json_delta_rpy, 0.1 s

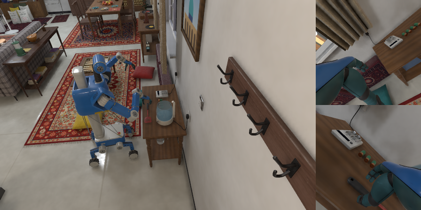R 508 21 50, 0 0 -100, 99 -14 0, 52, tips 15 13 125, 21 80 125, 4 80 125. L 386 493 261, 0 0 -100, -100 0 0, 96, tips 15 12 123, 21 -106 124, 4 -106 125. Base. Camera 320 -1717 1518, 14 75 -65, 98 -21 -4

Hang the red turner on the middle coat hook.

{"right": {"position": {"x": 0.7, "y": -1.8, "z": -3.5}, "rotation": {"roll": -0.2, "pitch": 0.0, "yaw": -0.4}}}
